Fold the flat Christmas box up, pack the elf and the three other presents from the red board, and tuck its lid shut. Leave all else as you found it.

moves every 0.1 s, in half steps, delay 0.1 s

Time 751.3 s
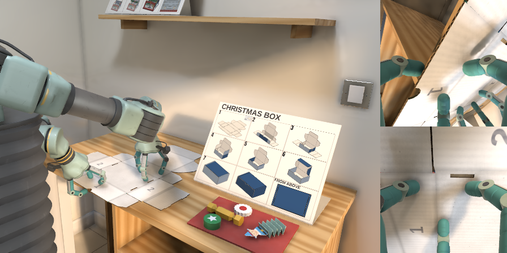C518 R468631511501600502406501466071t500453647i535520645m462522646e472561441 L422635494537582543461472588052t500534635i529483635m471483634e356580522

Rt500497499i514507502 L499462498502500499500
Rt500503500 L500456500
Rt500507500i515506503m490503502 L507448510505500496500
Rt500510500i516506503m490502502 L516438518508500494500i498501499
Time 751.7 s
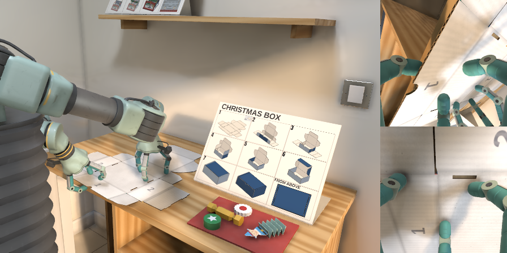C518 R468631511499600501406499466083t500440646i536523645m462525646e472561441 L422630494537582543461471588053t500534635i531482635m471483634e356579522

Rt500511500i517506503m490502502 L527434530510500493500
Rt500509500 L536438538510500493500i494504498
Rt500507501i518506503m492501502 L544450549508500491500
Rt500506500i518506502 L550462557i491505497
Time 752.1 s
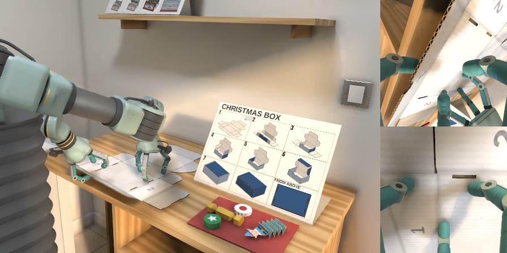C518 R468631511499600501406499466077t500452646i537523646m459524647e472561442 L426619499540578547460469586056t500534635i535481636m471483634e359574526

Rm493501501 L553482560i491505497
Rt500504500i517506502 L553496560i492504498
Ri517506502m494501501 L539504546502500499500i492504498
Ri518507502m494500501 Li492503499
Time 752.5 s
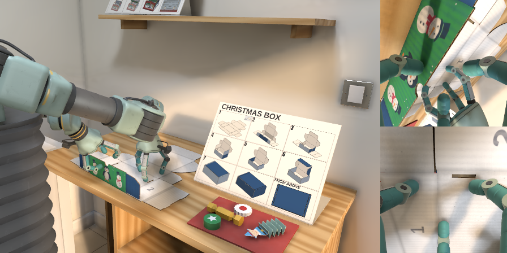C518 R468631511499600501406499466074t500456646i538522646m459524647e472561442 L433616507542577548459468586053t500534635i531483634m471483634e360569528

Rm495500501 L510500510
Li496502500
Rt500501500
Rt500499500m496499500 Li498501500
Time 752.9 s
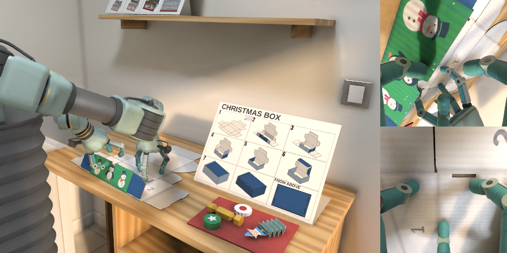C518 R468631512499600500406499466074t500457647i539522647m459524647e472561442 L436617510542576549459468586050t500534635i526484634m471483634e360568529

L504500502i499501500
L514514515
Ri517507501 L527530530i500500501
Rm497499501 L527538530i500500501
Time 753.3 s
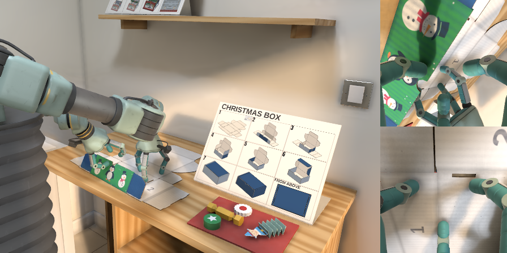C518 R468631512499600500406499466075t500456647i539522647m459523647e472561442 L437617511542576549459468586050t500534635i526485634m471483634e360568529

Rt500499500m498499501 L518534521i501499501
Li502499502
Rt500499500m499500501 L506514508i504497504
Ri516508501 L506510508503500500500i506496506
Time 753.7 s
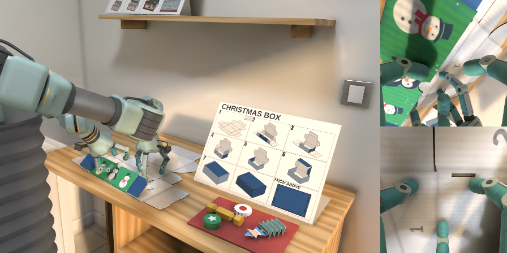C518 R468631511499600500406499466075t500455647i540522647m459522647e472561442 L439621514542577548460468586048t500534635i524486630m471483634e360569529

Li507495507
Rm500501500 Li508494508
Ri515509501 Li509494509
Rm501502500 Li510493509
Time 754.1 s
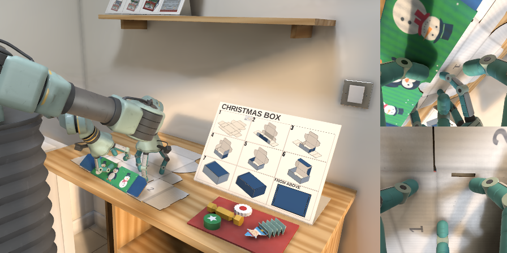C518 R468631511499600500406499466075t500455647i540522647m459522647e472561442 L439622514542577548460468586048t500534635i525486630m471483634e361568529

Li511492510
Li512492510
Rm502502500 Li513491510
Ri514509500 Li514490509
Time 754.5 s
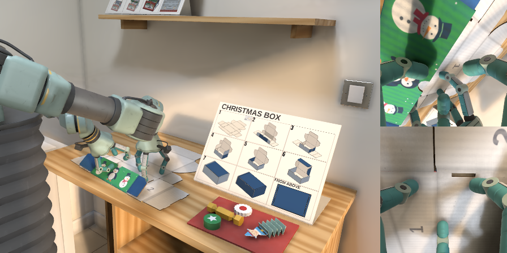C518 R468631512499600500406499466075t500455646i540522647m459522647e471561442 L439621514542577548460468586049t500534635i525486632m471483634e361568529

Rm503502500 Li515490509
L506518508i516489509
L507524510i517489510
Ri512508501 L507526510
